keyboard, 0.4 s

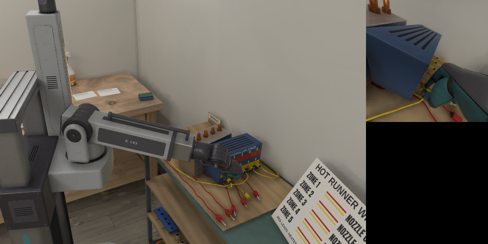R 205 972 1270, -13 97 21, 86 1 51, 0, tips 16 43 120, 16 62 122, 7 33 70, -8 29 64, -17 31 56. Base. Camera 1884, 1 48 88, 100 -1 0

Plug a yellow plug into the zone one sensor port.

> r3 w1 thumb 3 14 -12 index 3 -16 -10
